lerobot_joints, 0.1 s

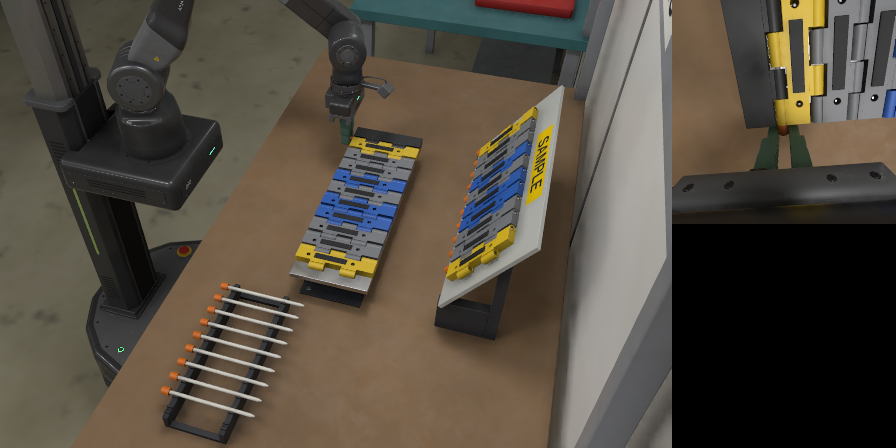R joints -19 36 96 0 48 19, 505 82 74, 0 0 -100, 0 -100 0, 12. Torso joints 480. Base. Camera 862 -1085 1009, -22 67 -70, 95 30 -1
{"j1.pos": -18.7, "j2.pos": 36.4, "j3.pos": 95.8, "j4.pos": -0.1, "j5.pos": 48.0, "j6.pos": 18.9, "grip.pos": 11, "t1.pos": 480.0, "forward.pos": 0.0, "left.pos": 0.0, "turn_left.pos": 0.0}

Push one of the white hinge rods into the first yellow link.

{"j1.pos": -18.8, "j2.pos": 36.3, "j3.pos": 95.9, "j4.pos": -0.3, "j5.pos": 47.5, "j6.pos": 19.1, "grip.pos": 23, "t1.pos": 480.0, "forward.pos": 0.2, "left.pos": 0.2, "turn_left.pos": 0.0}
